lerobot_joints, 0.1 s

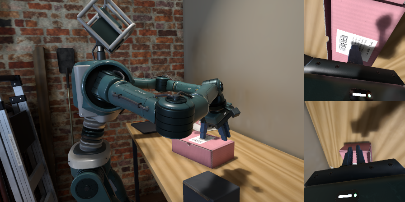R joints 64 63 -63 116 -109 77 -64, 478 -253 147, 36 16 -92, -84 -36 -40, 12. L joints 84 -1 -94 61 -81 84 -5, 472 -73 91, -19 -9 -98, 90 39 -21, 0. Torso joints 444. Base. Camera 47 -933 404, 21 97 -14, 98 -21 -4
{"right_j1.pos": 63.7, "right_j2.pos": 63.2, "right_j3.pos": -62.7, "right_j4.pos": 115.8, "right_j5.pos": -109.1, "right_j6.pos": 77.2, "right_j7.pos": -63.8, "right_grip.pos": 11, "left_j1.pos": 84.3, "left_j2.pos": -1.4, "left_j3.pos": -94.1, "left_j4.pos": 61.1, "left_j5.pos": -81.0, "left_j6.pos": 84.5, "left_j7.pos": -4.9, "left_grip.pos": 0, "t1.pos": 444.4, "forward.pos": 0.0, "left.pos": 0.0, "turn_left.pos": 0.0}

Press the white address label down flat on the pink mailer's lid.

{"right_j1.pos": 63.7, "right_j2.pos": 63.3, "right_j3.pos": -62.6, "right_j4.pos": 115.9, "right_j5.pos": -109.1, "right_j6.pos": 77.3, "right_j7.pos": -63.7, "right_grip.pos": 11, "left_j1.pos": 85.2, "left_j2.pos": -0.7, "left_j3.pos": -93.7, "left_j4.pos": 63.0, "left_j5.pos": -80.6, "left_j6.pos": 85.1, "left_j7.pos": -3.6, "left_grip.pos": 0, "t1.pos": 444.0, "forward.pos": 0.0, "left.pos": 0.0, "turn_left.pos": 0.0}
